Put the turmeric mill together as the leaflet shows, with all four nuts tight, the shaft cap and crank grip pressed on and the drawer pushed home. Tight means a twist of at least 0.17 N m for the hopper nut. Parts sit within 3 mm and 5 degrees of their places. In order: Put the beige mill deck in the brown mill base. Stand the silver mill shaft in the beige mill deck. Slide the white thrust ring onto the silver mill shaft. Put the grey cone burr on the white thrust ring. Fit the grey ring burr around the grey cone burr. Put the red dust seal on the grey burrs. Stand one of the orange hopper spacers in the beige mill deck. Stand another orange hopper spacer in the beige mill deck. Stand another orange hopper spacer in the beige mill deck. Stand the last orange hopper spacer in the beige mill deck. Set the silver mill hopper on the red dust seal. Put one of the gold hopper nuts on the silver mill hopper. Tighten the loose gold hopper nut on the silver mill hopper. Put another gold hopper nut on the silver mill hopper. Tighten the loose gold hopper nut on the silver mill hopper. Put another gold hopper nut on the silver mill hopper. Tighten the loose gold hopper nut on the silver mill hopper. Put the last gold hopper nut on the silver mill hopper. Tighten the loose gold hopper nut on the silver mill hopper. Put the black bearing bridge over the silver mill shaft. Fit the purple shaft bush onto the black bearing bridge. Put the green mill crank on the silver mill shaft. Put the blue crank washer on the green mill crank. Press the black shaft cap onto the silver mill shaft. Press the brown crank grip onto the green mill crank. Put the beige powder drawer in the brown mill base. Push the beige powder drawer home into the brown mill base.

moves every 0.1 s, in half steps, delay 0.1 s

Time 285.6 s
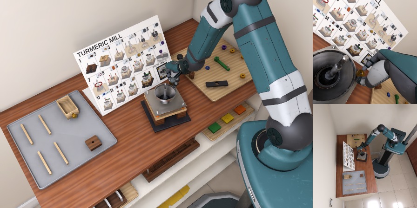C551 R514729466500600500450500587015t516526624i516568626m506544569e550596411

Rt484507500i514493500
Rt490508500i509492500
Rt499509499i502492499
Rt506510499i496490498
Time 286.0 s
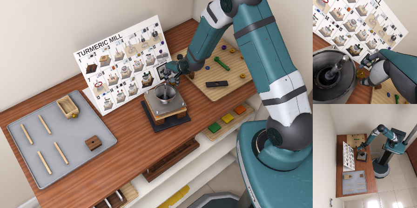C551 R514729466500600500450500587006t500532624i530561626m506544569e550596411

Rt508510499i494490498
Rt508505500i495493498
Ri495494498
Rt509504499i495494497
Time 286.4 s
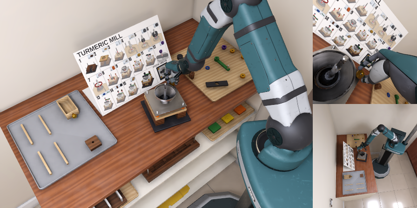C551 R514728466500600500450500587001t503535624i528559626m506544569e550596411

Rt509504498i494494497
Rt511505498i494494497
Rt511506498i493493497
Rt511507498i494493497
